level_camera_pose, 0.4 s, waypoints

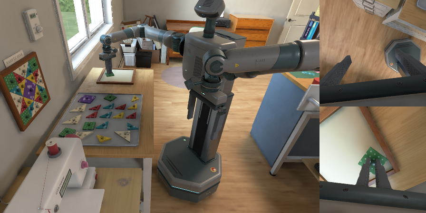R -382 673 1471, 0 100 0, -61 0 -79, 14. L 185 476 583, 0 100 0, -51 0 86, 128. Base. Camera 1594, 3 56 83, 100 -5 0
R405668618500600500439500421014 L546619396500600500449500586128 B500500500

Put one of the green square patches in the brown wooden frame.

R395670652500600500419500442007
